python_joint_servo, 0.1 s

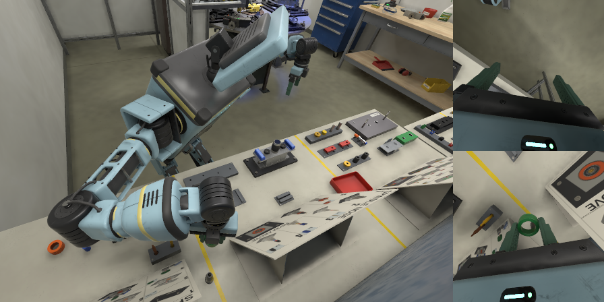R joints 127 76 -77 116 -80 107 -80, 416 -394 133, -1 -1 -100, 85 52 -1, 40. L joints 134 98 -73 128 109 -114 35, 299 456 161, 1 -1 -100, -1 100 -1, 110. Torso joints 358. Base. Camera 536 -590 734, -33 60 -73, 83 56 8
right.servo_j([2.220, 1.328, -1.347, 2.027, -1.391, 1.867, -1.394])
right.gripper.move(0.040)
left.servo_j([2.332, 1.710, -1.270, 2.234, 1.897, -1.988, 0.605])
left.gripper.move(0.110)
torso.move(0.358)
base.move(0.000, 0.000, 0.000)

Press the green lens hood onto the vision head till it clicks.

right.servo_j([2.219, 1.332, -1.347, 2.025, -1.392, 1.863, -1.400])
right.gripper.move(0.001)
left.servo_j([2.332, 1.705, -1.269, 2.235, 1.898, -1.990, 0.612])
base.move(-0.003, 0.007, 0.031)
